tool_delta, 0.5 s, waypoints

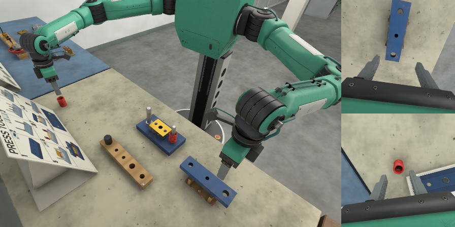R -484 534 676, 1 100 0, 60 -1 -80, 49. L 191 453 271, 0 100 0, 69 1 72, 80. Camera 631, 4 70 72, 100 -6 0

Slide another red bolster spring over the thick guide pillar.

R499501536500500500500 L500500500
